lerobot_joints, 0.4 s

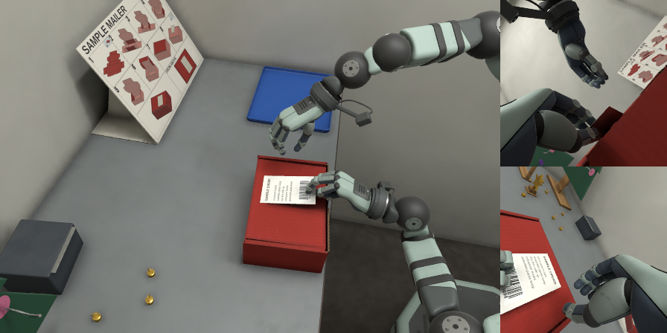R joints 124 16 57 65 38 -20 -55, 670 -68 914, 12 7 -99, 86 50 14, 22, tips 13 22 105, 17 55 105, 3 56 105, -10 57 102. L joints 67 10 83 95 -84 58 -167, 610 -12 859, 87 -1 -50, -50 3 -87, 0, tips 12 -35 103, 20 -44 104, 4 -44 104, -9 -36 47. Torso joints 530. Base. Camera 634 539 1504, 13 -67 -73, -98 -21 2
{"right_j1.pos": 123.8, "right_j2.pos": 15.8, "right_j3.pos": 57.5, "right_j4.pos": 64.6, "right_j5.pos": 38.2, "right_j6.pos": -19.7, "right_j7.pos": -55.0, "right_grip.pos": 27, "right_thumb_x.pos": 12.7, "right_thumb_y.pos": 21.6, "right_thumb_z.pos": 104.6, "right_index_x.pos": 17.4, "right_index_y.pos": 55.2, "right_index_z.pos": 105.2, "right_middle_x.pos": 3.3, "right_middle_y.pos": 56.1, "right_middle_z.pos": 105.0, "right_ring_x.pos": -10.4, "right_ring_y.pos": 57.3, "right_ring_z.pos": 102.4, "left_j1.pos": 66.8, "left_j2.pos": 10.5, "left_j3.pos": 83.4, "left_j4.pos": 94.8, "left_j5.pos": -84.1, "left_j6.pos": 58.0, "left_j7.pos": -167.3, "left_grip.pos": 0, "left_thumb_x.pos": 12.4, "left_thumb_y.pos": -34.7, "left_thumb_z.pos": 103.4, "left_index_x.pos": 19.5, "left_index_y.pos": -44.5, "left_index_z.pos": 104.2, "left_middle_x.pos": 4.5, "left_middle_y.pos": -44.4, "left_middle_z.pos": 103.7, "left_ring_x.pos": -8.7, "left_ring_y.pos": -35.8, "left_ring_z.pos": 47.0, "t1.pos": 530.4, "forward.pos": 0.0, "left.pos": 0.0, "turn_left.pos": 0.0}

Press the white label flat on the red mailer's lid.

{"right_j1.pos": 116.5, "right_j2.pos": 3.4, "right_j3.pos": 54.8, "right_j4.pos": 46.3, "right_j5.pos": 33.5, "right_j6.pos": -26.9, "right_j7.pos": -57.1, "right_grip.pos": 9, "right_thumb_x.pos": 12.8, "right_thumb_y.pos": 30.6, "right_thumb_z.pos": 104.6, "right_index_x.pos": 17.4, "right_index_y.pos": 48.4, "right_index_z.pos": 105.3, "right_middle_x.pos": 3.3, "right_middle_y.pos": 48.6, "right_middle_z.pos": 105.1, "right_ring_x.pos": -10.5, "right_ring_y.pos": 47.9, "right_ring_z.pos": 102.5, "left_j1.pos": 66.8, "left_j2.pos": 10.5, "left_j3.pos": 83.4, "left_j4.pos": 94.9, "left_j5.pos": -84.1, "left_j6.pos": 58.1, "left_j7.pos": -167.3, "left_grip.pos": 0, "left_thumb_x.pos": 12.9, "left_thumb_y.pos": -43.1, "left_thumb_z.pos": 100.2, "left_index_x.pos": 18.7, "left_index_y.pos": -40.4, "left_index_z.pos": 102.6, "left_middle_x.pos": 4.4, "left_middle_y.pos": -40.4, "left_middle_z.pos": 101.7, "left_ring_x.pos": -8.7, "left_ring_y.pos": -35.8, "left_ring_z.pos": 47.0, "t1.pos": 530.4, "forward.pos": 0.0, "left.pos": 0.0, "turn_left.pos": 0.0}
